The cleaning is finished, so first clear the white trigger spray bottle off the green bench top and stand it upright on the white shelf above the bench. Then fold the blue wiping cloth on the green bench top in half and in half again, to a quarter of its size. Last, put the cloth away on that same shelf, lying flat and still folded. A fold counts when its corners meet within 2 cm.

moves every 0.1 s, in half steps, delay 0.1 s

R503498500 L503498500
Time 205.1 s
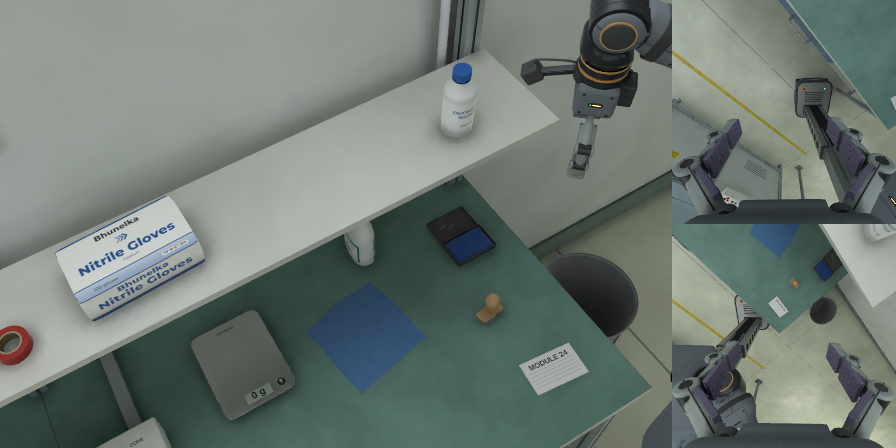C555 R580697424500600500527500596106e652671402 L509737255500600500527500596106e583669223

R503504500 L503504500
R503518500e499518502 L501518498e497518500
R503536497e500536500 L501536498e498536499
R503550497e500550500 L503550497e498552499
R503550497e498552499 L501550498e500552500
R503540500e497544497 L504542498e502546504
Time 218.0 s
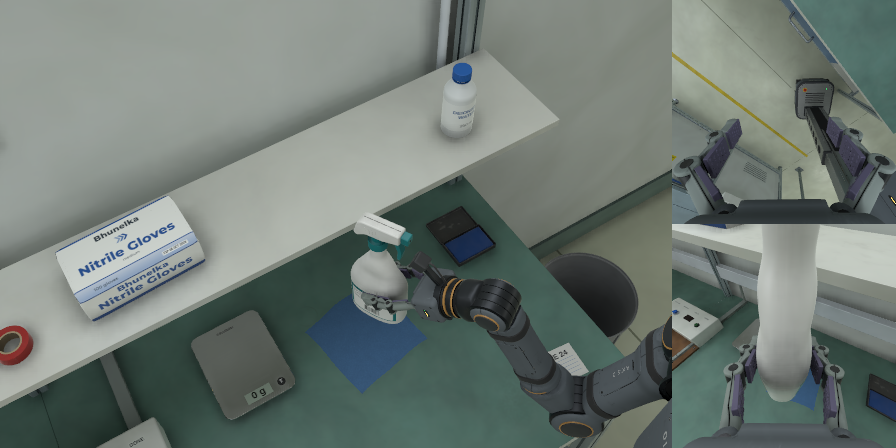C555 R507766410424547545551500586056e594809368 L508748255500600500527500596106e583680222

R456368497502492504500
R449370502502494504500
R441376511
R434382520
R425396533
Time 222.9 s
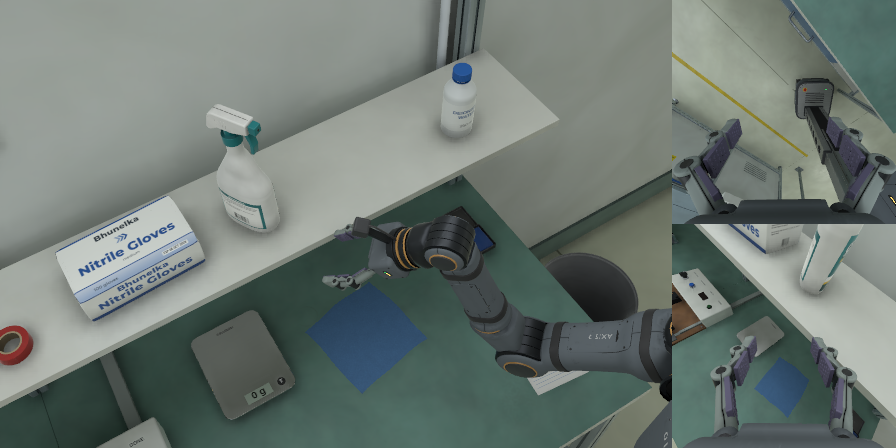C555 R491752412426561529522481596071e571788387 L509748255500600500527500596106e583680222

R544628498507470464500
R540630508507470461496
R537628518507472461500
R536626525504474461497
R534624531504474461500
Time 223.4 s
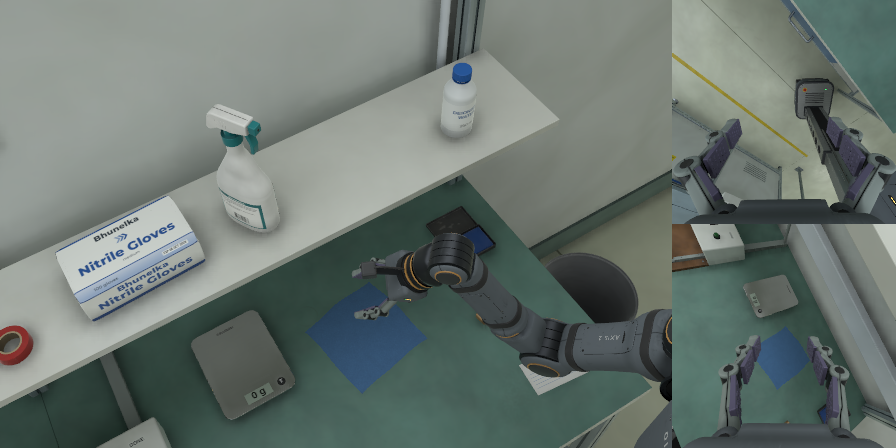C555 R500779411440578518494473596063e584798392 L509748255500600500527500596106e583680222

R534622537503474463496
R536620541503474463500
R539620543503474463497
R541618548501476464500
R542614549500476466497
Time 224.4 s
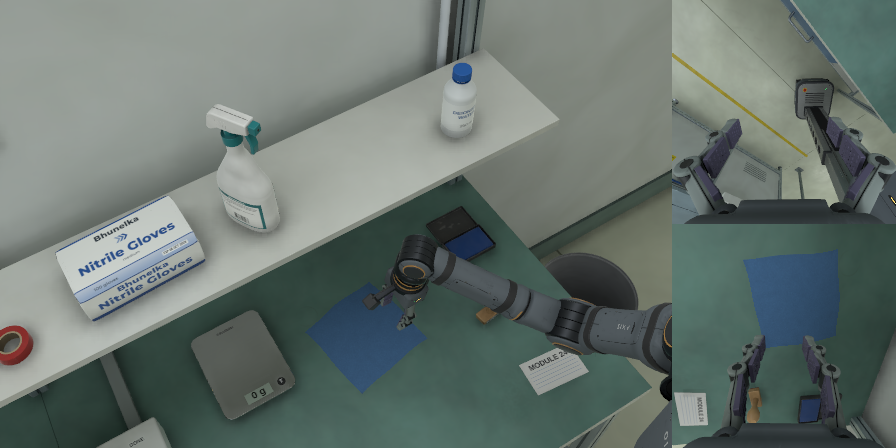C555 R516831430485599503447489584051e598800403 L509748255500600500527500596106e583680222

R538570542497482479500
R525542526499488486500
R512518513
hold
hold
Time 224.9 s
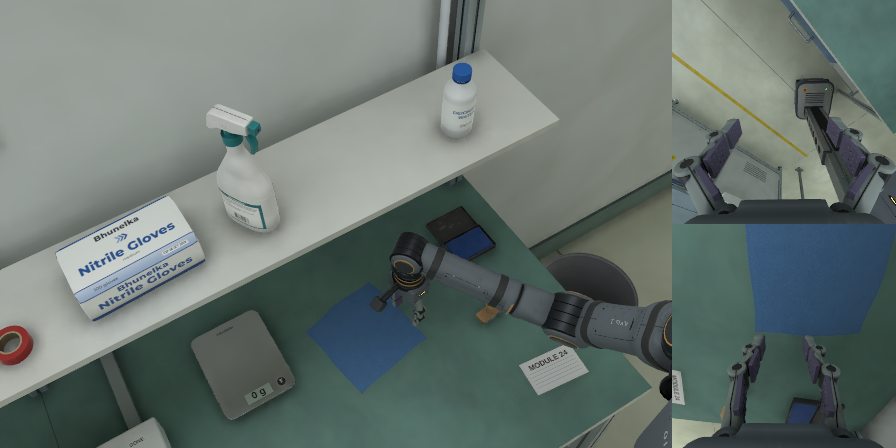C555 R523846439500600500436500577051e596798405 L509748255500600500527500596106e583680222

hold
hold
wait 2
R500498500
hold
R500498500
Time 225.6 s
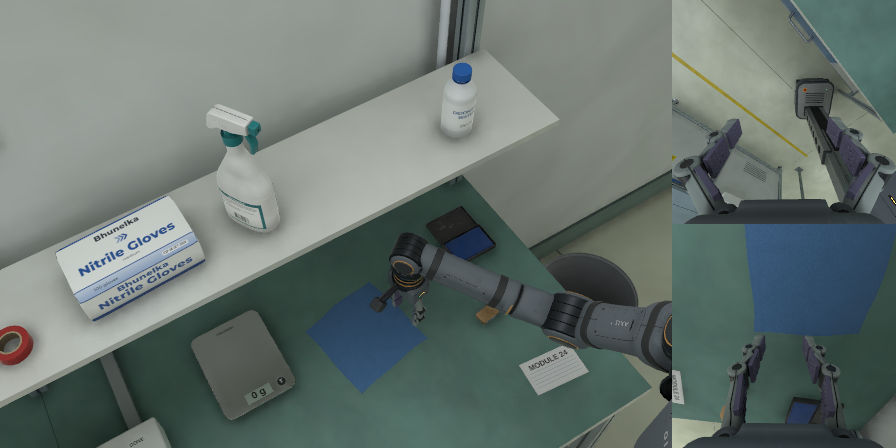C555 R522846439500600500436500577051e596798405 L509748255500600500527500596106e583680222

hold
hold
R495516496
R490534494500502500500
R485550493
R487552494
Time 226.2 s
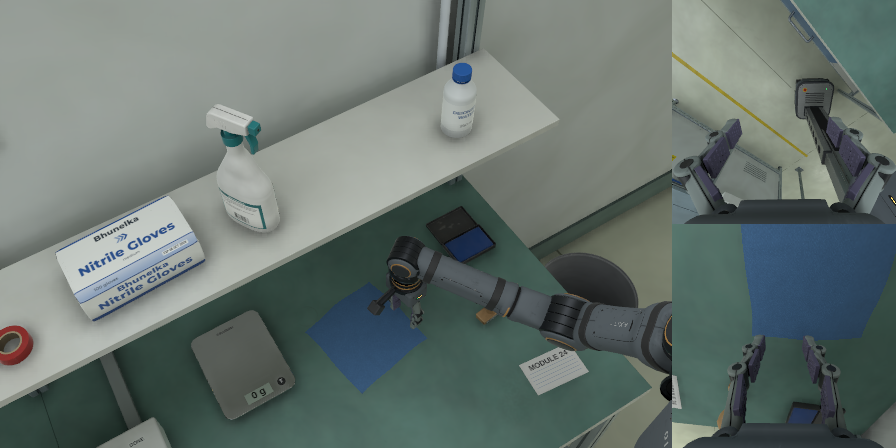C555 R521849439501600500437500577051e595798404 L509748255500600500527500596106e583680222

R491550495
R497544497
R500536500
R501530498
R501520498
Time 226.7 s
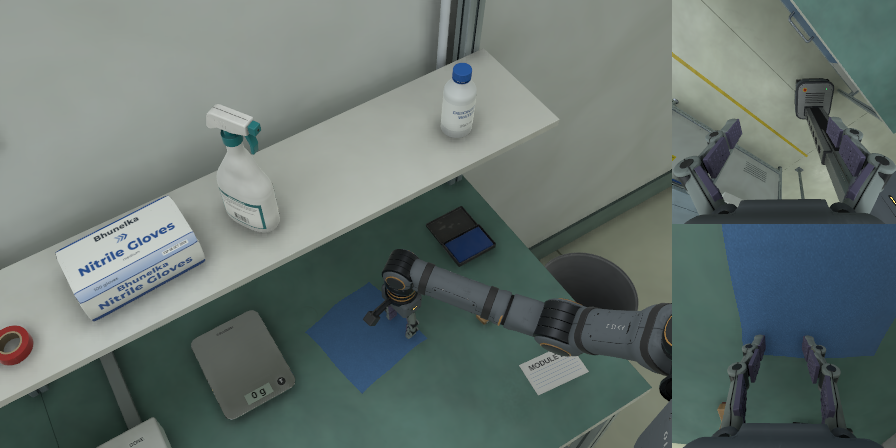C555 R519860438501600500437500578051e592798401 L509748255500600500527500596106e583680222

hold
R504510498500502500497
R503510500500502500508
hold
hold
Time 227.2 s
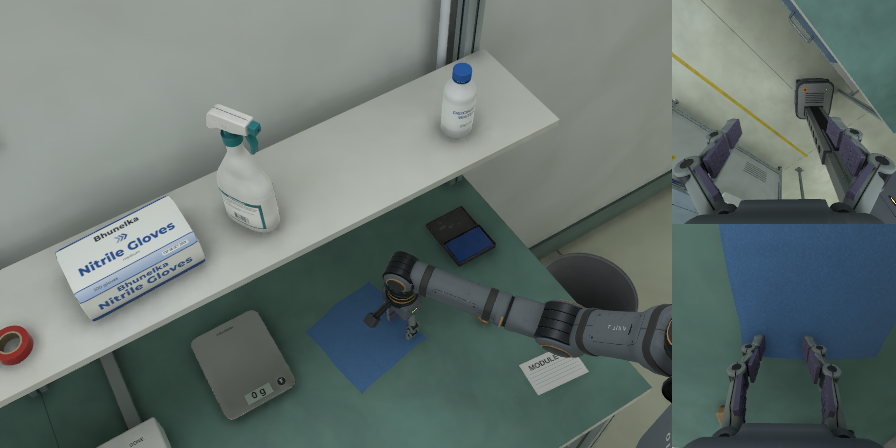C555 R519860438500600501437500578051e591798401 L509748254500600500527500596106e583680222

R503510500500500500490
R503510500500500500490
R503510500500500500490
hold
R503510500500500500505
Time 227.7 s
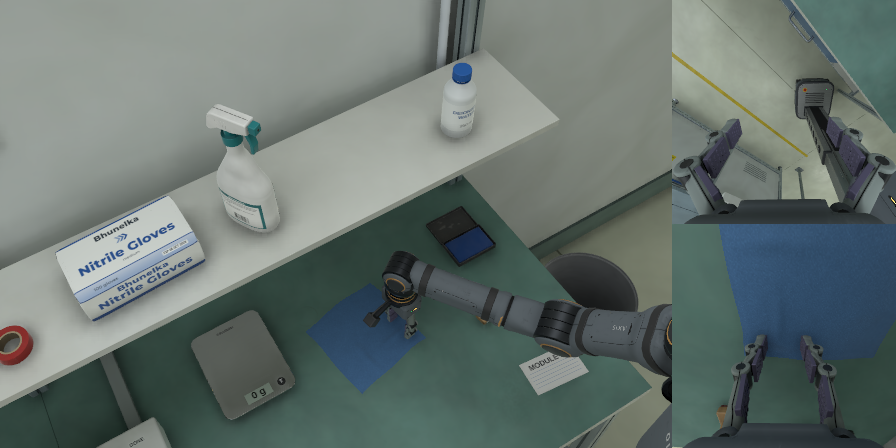C555 R519860438500600500437500578042e591798401 L509748254500600500527500596106e583680223

hold
hold
R521506500
R547504500
R574502502
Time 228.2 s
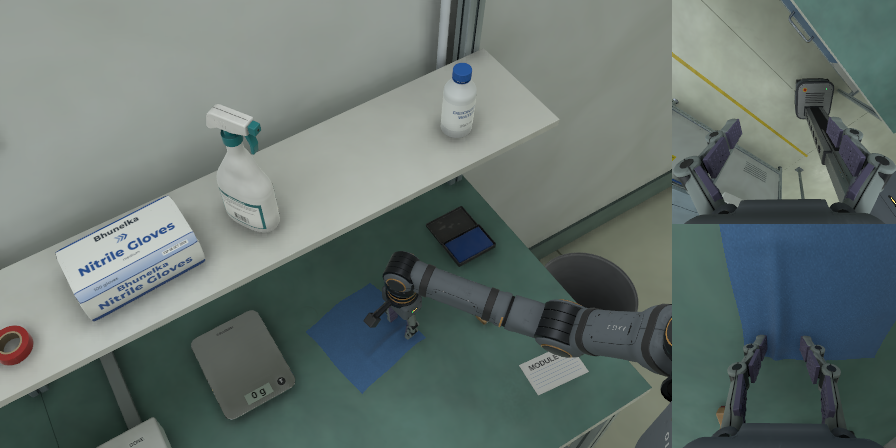C555 R520860438500600501437499578050e592798401 L509748255500600500527500596106e583680223

R591502504498498499500
R594502503
R586502504
R560486501498502499500
R530462499498506499496
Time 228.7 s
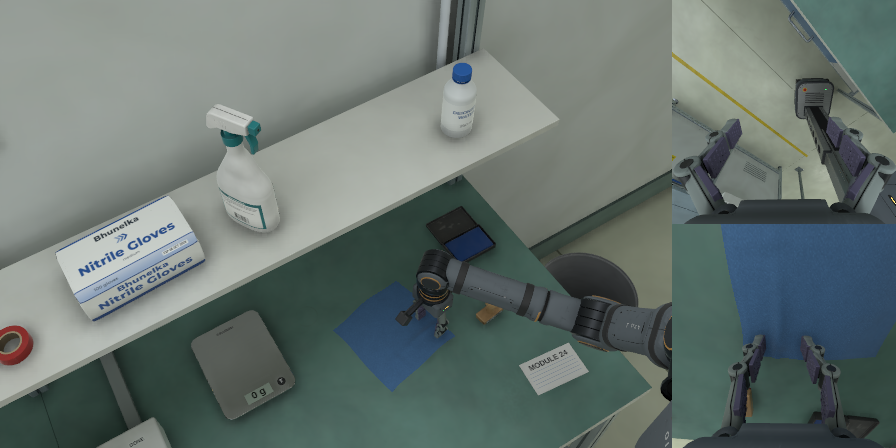C555 R538860439500600501437499578050e613804406 L509748255500600500527500596106e583680222

R498448493498520499497
R478450489498536499494
R464462483498554499500
R457472480500566500495
R451476477500572500500
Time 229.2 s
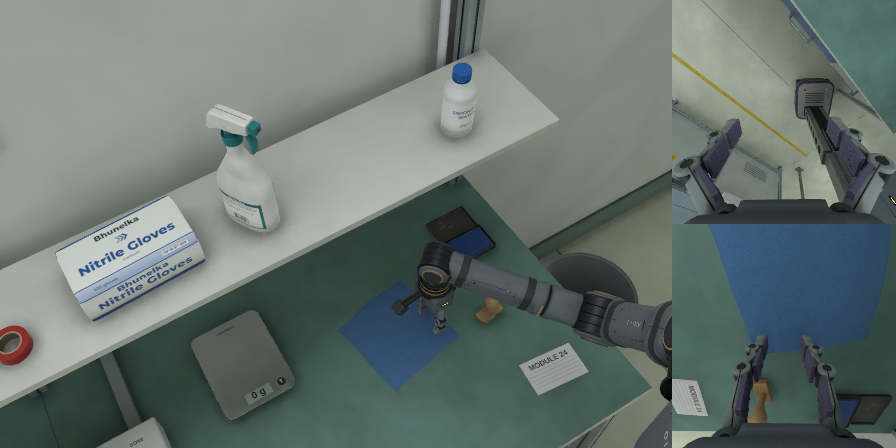C555 R535852437500600500456500590042e611802407 L509748255500600500527500596106e583680223

R450478476500576500496
R448478477500576500500
R448478477500576500497
R448478477500576500500
R448478477502576501496
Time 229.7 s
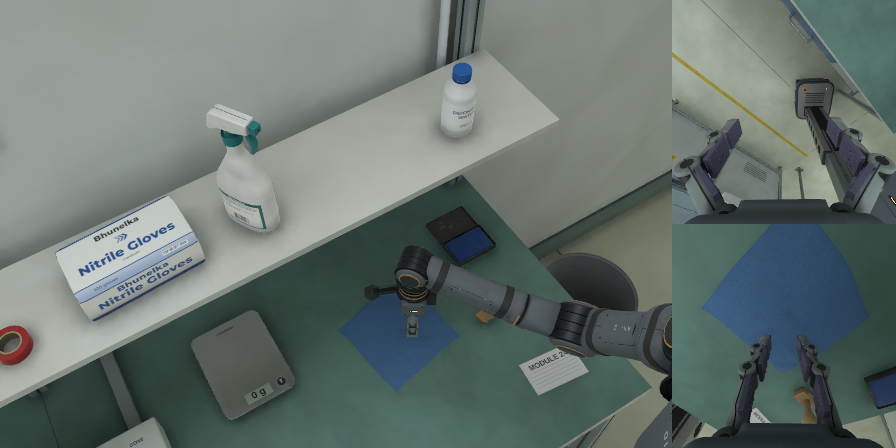C555 R523847432500600500511500599035e599802402 L509748255500600500527500596106e583680222

R450478476502576501500
R450478476500576500500
R454478480500570500500
R460480482500562500497
R469486487502548501500
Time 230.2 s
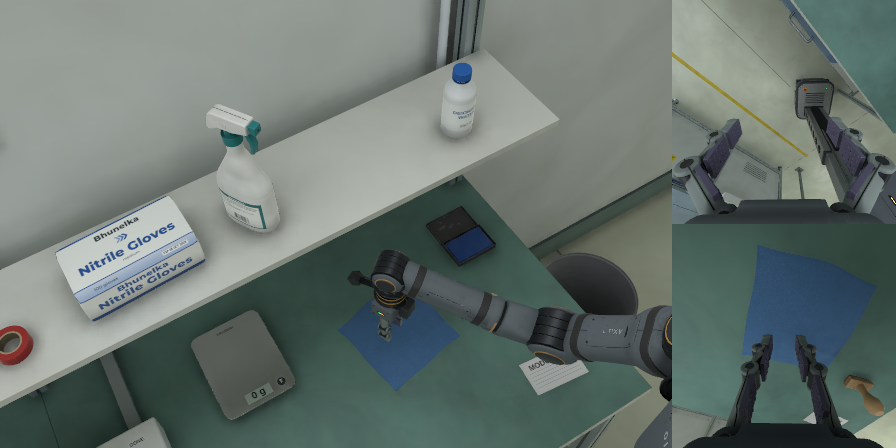C555 R512843427500600500562500579029e588798397 L509748255500600500527500596106e583680222

R478488489502536501500
R487492494502522501500
R495494496500512500500
hold
hold
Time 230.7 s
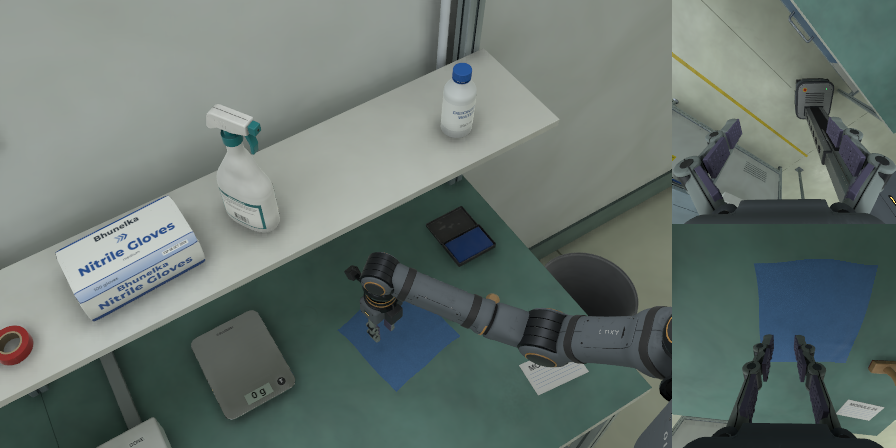C555 R508841426500600500577500563028e583796395 L509748255500600500527500596106e583680222

hold
R488516490
R474536478
R462556468
R462564465502498501500
R469564471
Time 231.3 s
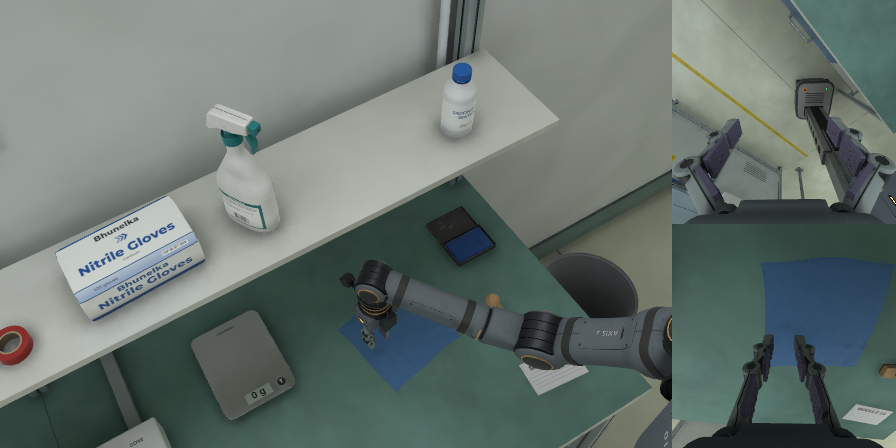C555 R504847423501600500577500563028e580794393 L509748255500600500527500596106e583680222

R481558482
R494548492
R500540497
R503526500
hold
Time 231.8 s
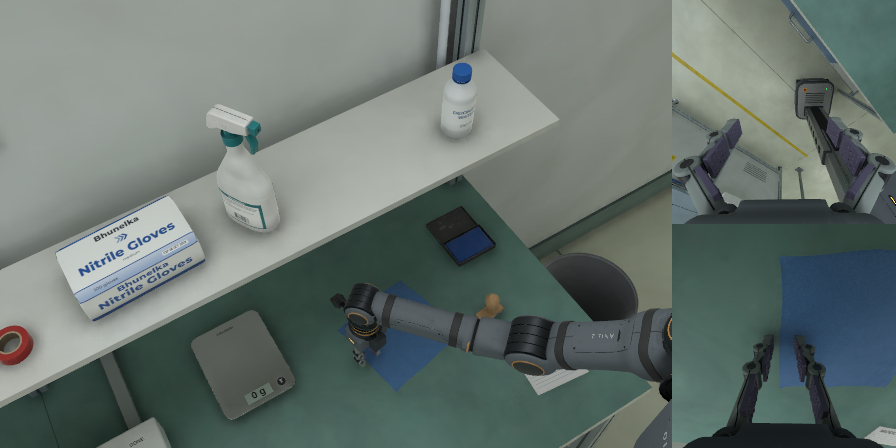C555 R500859419501600500577499564028e575791390 L509748255500600500527500596106e583680222

hold
hold
hold
R503506500497500500472
R503504500
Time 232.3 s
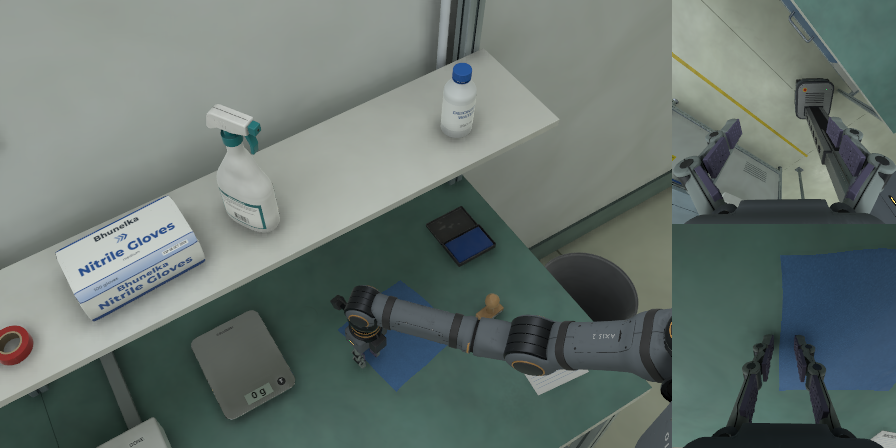C555 R500860419500600501577499564028e575791390 L509748255500600500527500596106e583680222

hold
hold
hold
hold
R506500500499500502500
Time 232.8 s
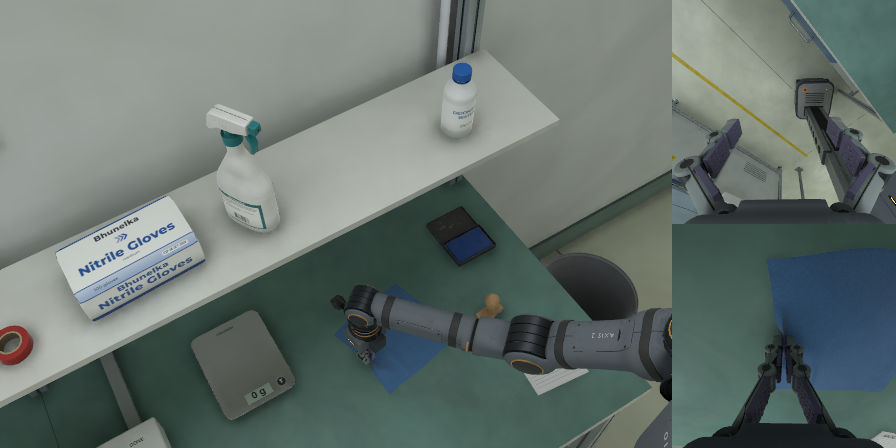C555 R499860419500600500577500564002e575791390 L508748255500600500527500596106e583680222

R507492504495500506500
R510482506488500514500
R518474513479500524500
R526474519473500532500
R530478520469500537500
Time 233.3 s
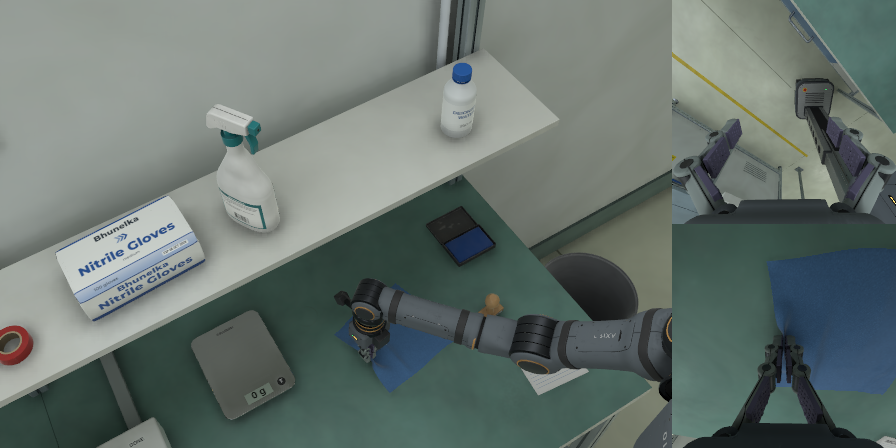C555 R500858420493600495577508564002e580795392 L508748255500600500527500596106e583680222

R529480522469500537500
R524484518471500531500
R517486514478500523500
R509492508487500515500
hold
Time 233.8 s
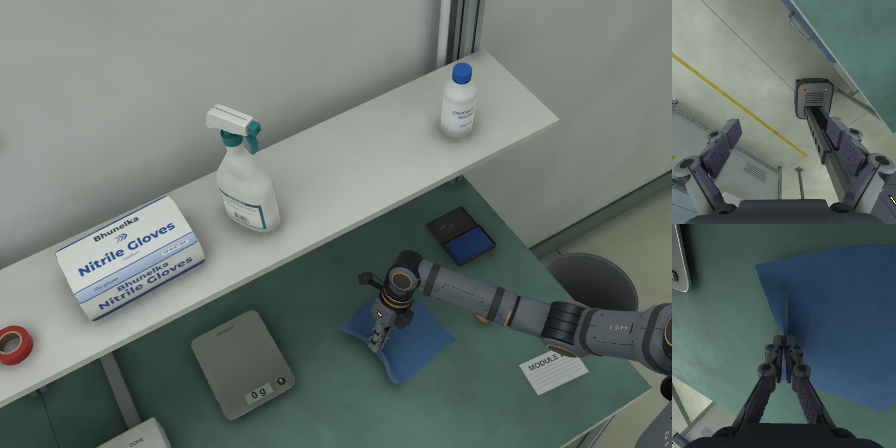C555 R505854424470592475571539559002e595800402 L509748255500600500527500596106e583680222

hold
hold
hold
R521496515496500505500
R541494532492500509500
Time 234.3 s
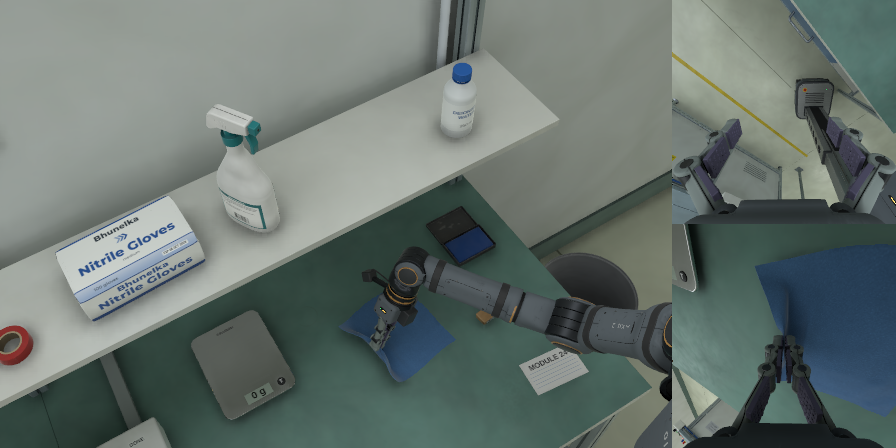C555 R506854424467591473570542558002e597800403 L509748255500600500527500596106e583680222

R561494549490500512500
R570496554491500511500
R573498559
R573502559
R570504556
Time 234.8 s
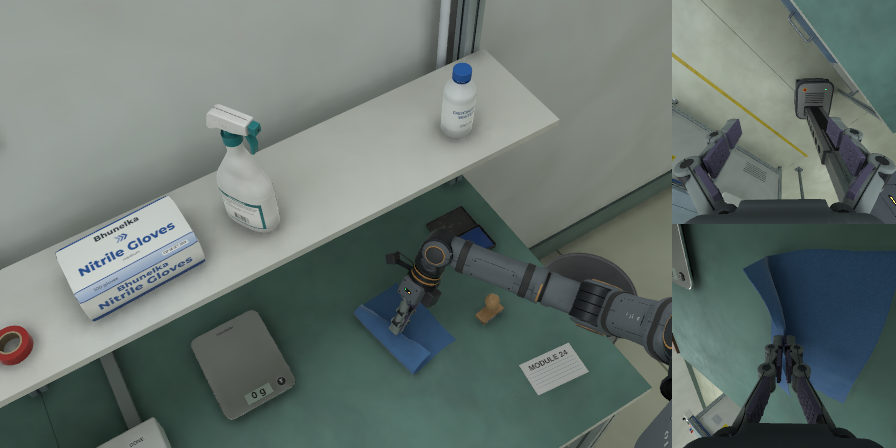C555 R519854435461587469567550555002e610799411 L509748255500600500527500596106e583680222

R566508553
R556512545
R546514536
R532512521
hold
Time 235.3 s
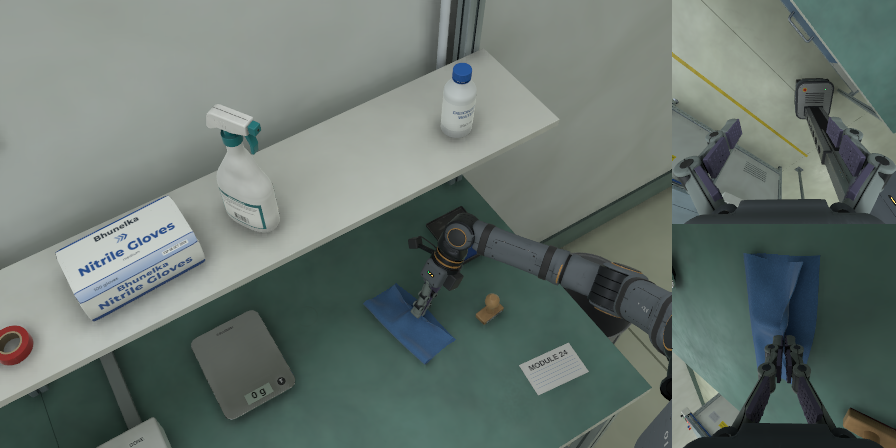C555 R531856445461587468567550555002e619795418 L509748255500600500527500596106e583680222

hold
hold
hold
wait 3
R501498496
hold
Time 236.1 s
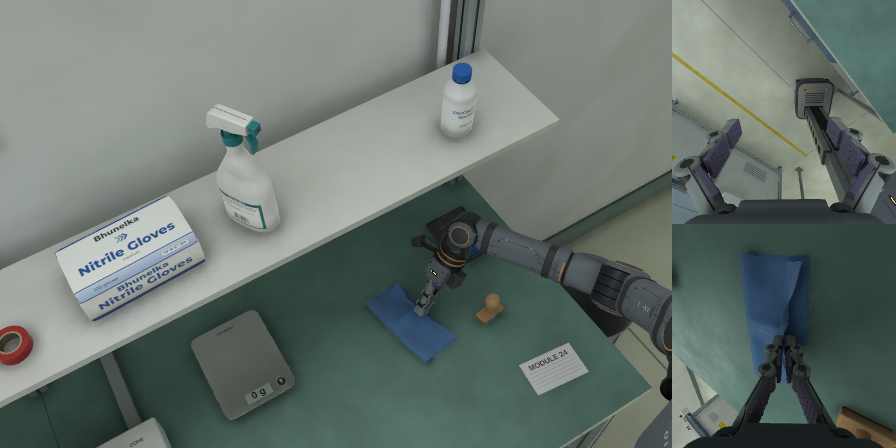C555 R532857446462587468567550555002e621795418 L509748255500600500527500596106e583680222

hold
hold
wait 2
R503498500500500500518
hold
hold
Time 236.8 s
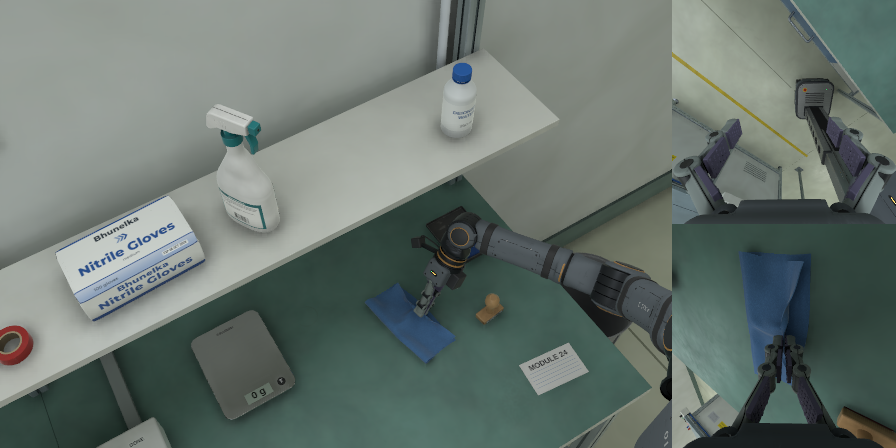C555 R532857446462587468567550555003e621795418 L509748255500600500527500596106e583680222

hold
R501496498
R507482504500496500500
R515462510502492501503
R515454510506482500500
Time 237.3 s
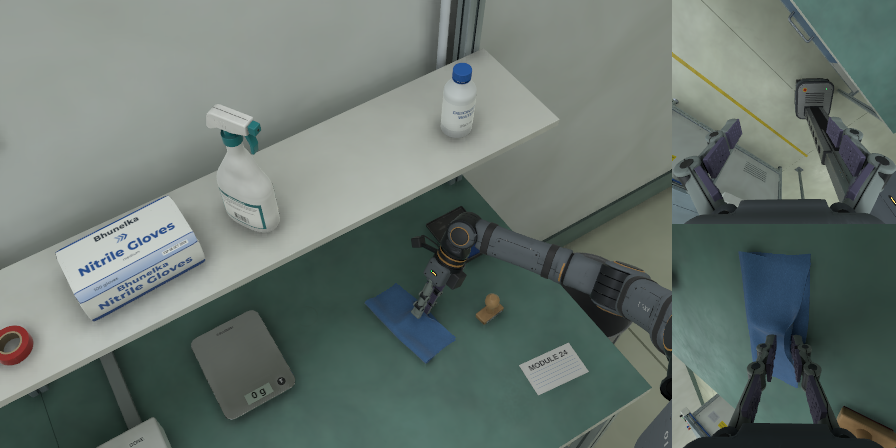C555 R532856446462587468567550556020e621795419 L509748255500600500527500596106e583680222

R510460503511470499507
R498470496517452499500
R492480491523440498506
R486484486528428498500
R484484481529424496506
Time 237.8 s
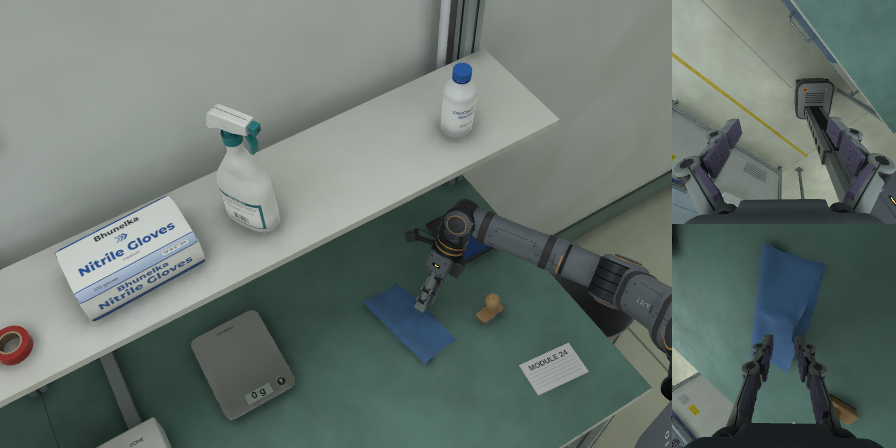C555 R533849447470590468550543575033e618792420 L509748255500600500527500596106e583680222

R484484481531420497500
R486482483531420497505
R484484484531420497500
R484482484531420497505
R482484485529422496500
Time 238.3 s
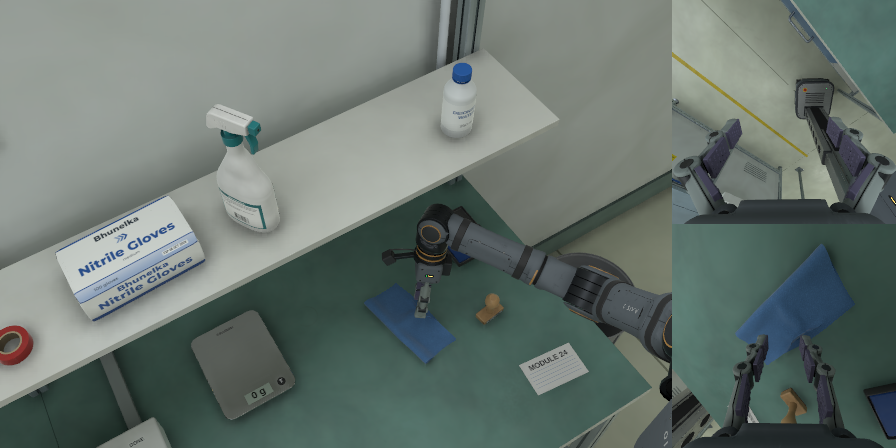C555 R530846443489597477499523597043e606794415 L509748255500600500527500596106e583680222

R484484484528426498504
R485486487525434498500
R489488488523442498500
R492490491517454499500
R495492493513466498500
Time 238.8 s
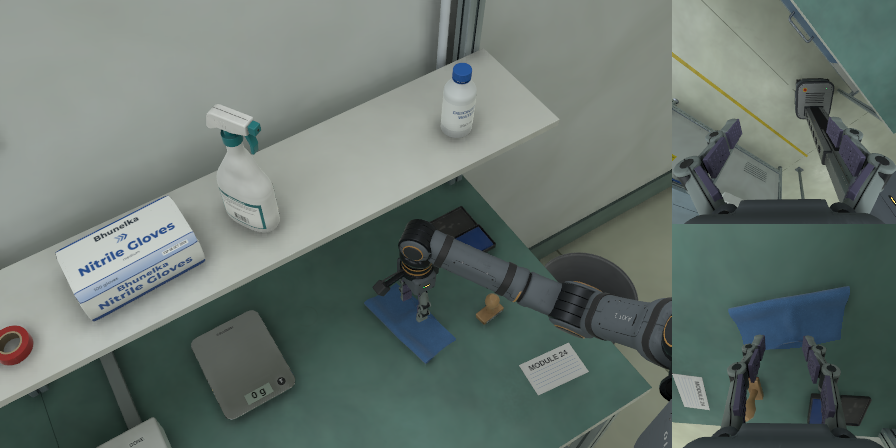C555 R526843441499600494449504586051e600797409 L508748255500600500527500596106e583680222

R498494496508480499500
hold
R501498498
hold
hold
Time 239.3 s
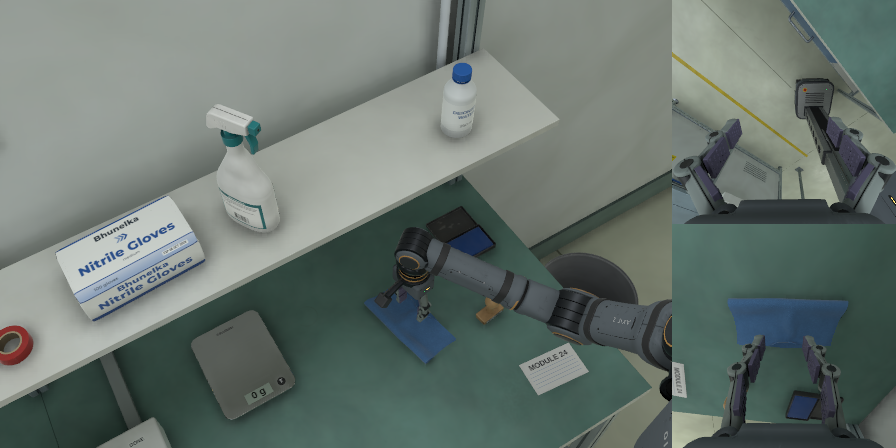C555 R525843440500600500436500577051e598798407 L509748255500600500527500596106e583680222

hold
hold
R503498500
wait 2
R503518503
R506540505
R506560505
R506564505
R505558504
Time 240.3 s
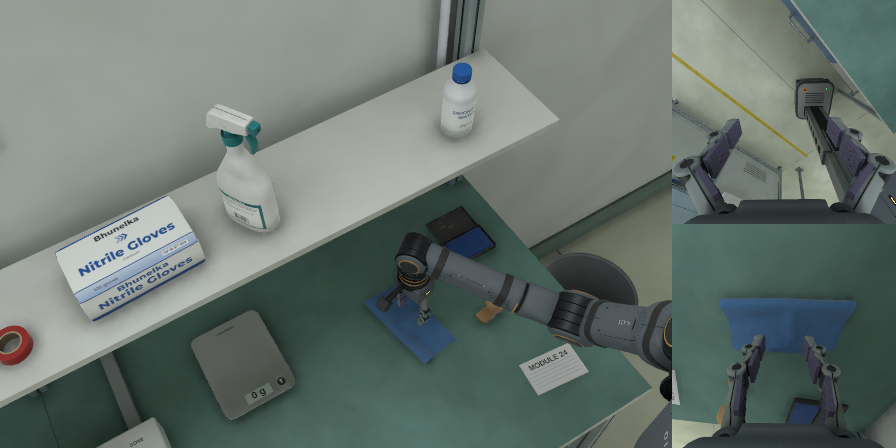C555 R525850441500600500436500577051e599799406 L509748255500600500527500596106e583680222

R503550503500502500500
R503540500
R503532500
R504520498
hold
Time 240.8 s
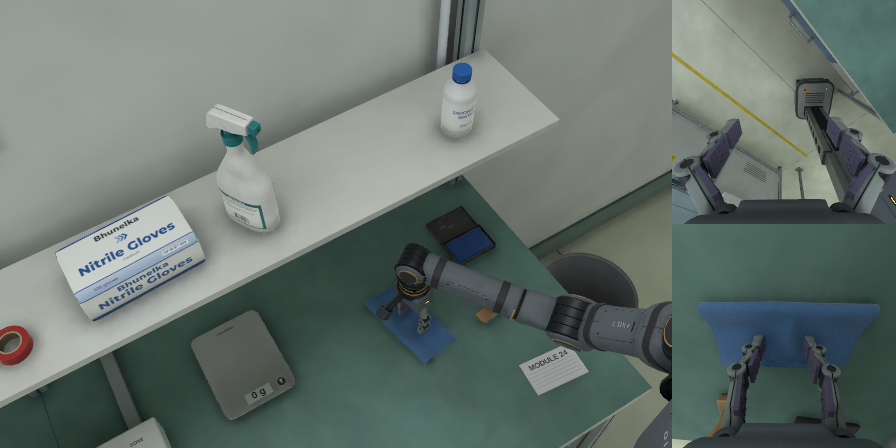C555 R526860441501600500437501577051e598800404 L509748255500600500527500596106e583680222

hold
R503504500500500500490
R503504500500500500490
R503504500500500500490
R503504500500500500490
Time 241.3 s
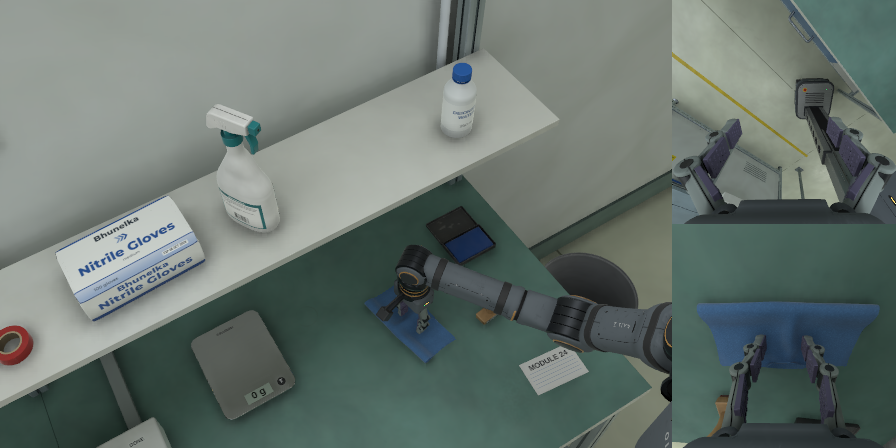C555 R526860441500600500437500577044e598800404 L509748255500600500527500596106e583680222

R503506500500500500490
R503506500500500500490
R503506500500500500490
R503506500498500499490
R503506500498500499490
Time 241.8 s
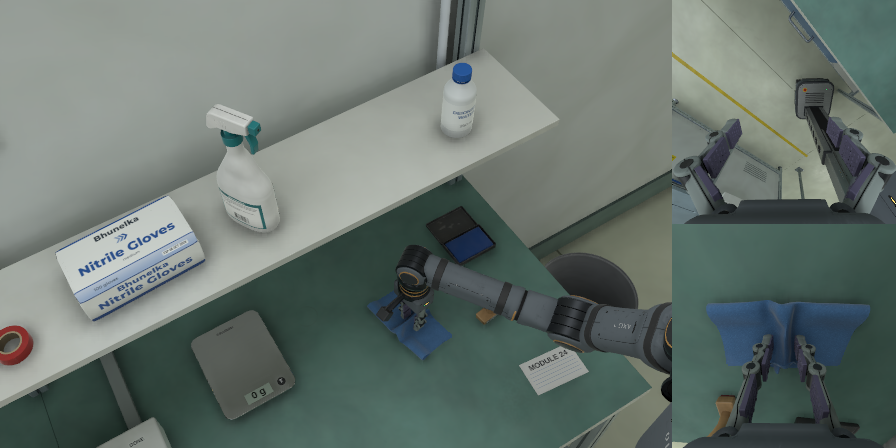C555 R526860441500600500437500577026e598800404 L509748255500600500527500596106e583680222

R503506500500500500490
R503506500500500500490
R506506500500500500493
R506504500500500500495
R503504500
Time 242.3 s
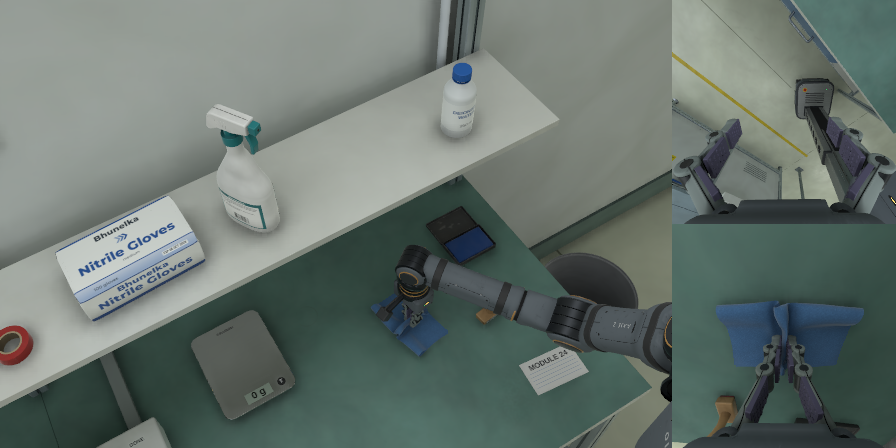C555 R526860441500600500436500577005e598800404 L509748255500600500527500596106e583680223

hold
hold
hold
R503504500500500500490
hold
hold
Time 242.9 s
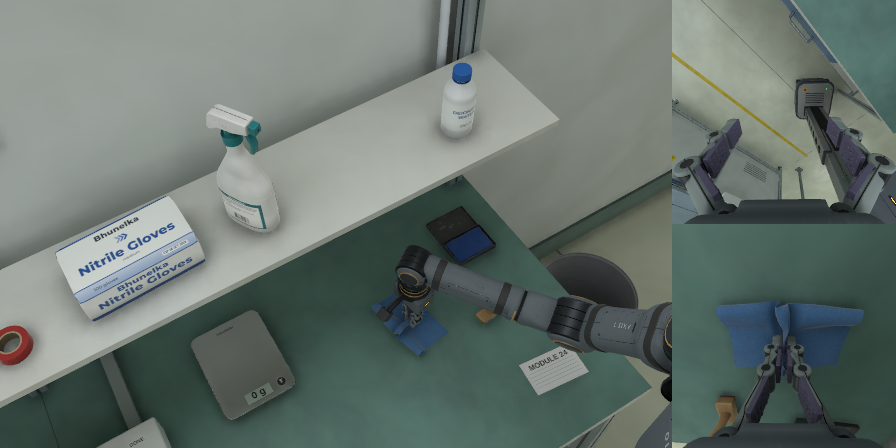C555 R526860441500600501436499577003e598800404 L509748255500600500527500596106e583680222

R503502500
R503490500
R502476501
R502462501
R503460500
R504470498
hold
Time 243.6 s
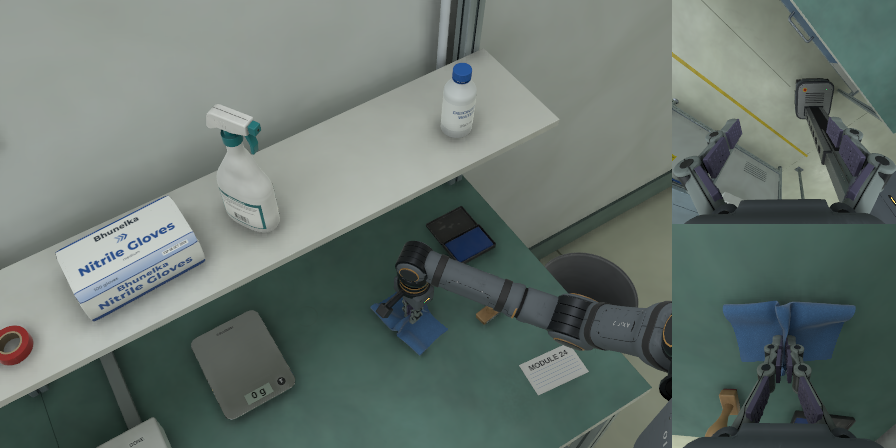C555 R525855441500600501436499577003e599800405 L508748255500600500527500596106e583680222

R503494500
hold
hold
hold
hold
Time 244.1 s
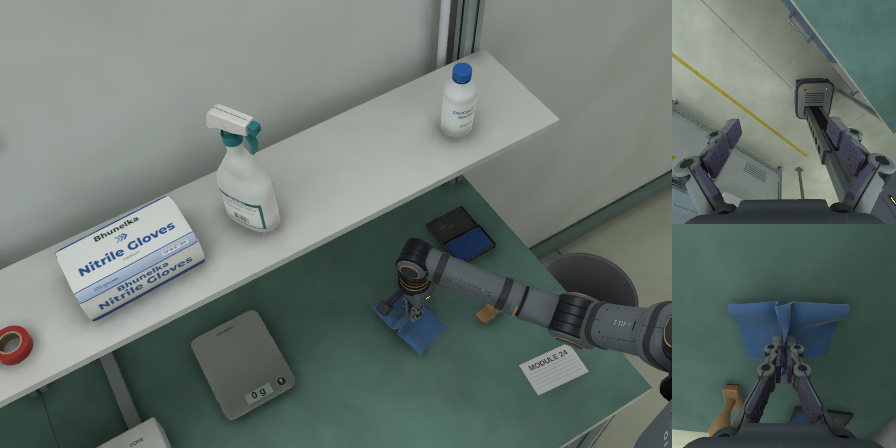C555 R526854441500600500436500577003e599800405 L508748255500600500527500596106e583680222

R501490498506500505500
R502482501512500510500
R500472503523500519500
R499464504531500526500
R498458506538500532500
